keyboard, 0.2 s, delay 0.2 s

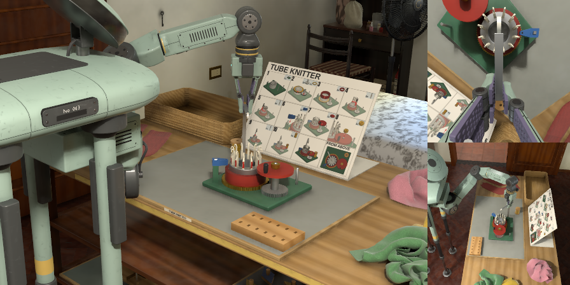R 96 541 1771, 0 100 0, -100 0 -4, 9. Base. Camera 763, 0 34 94, 100 -1 0

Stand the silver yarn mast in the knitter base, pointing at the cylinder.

> f4 x9
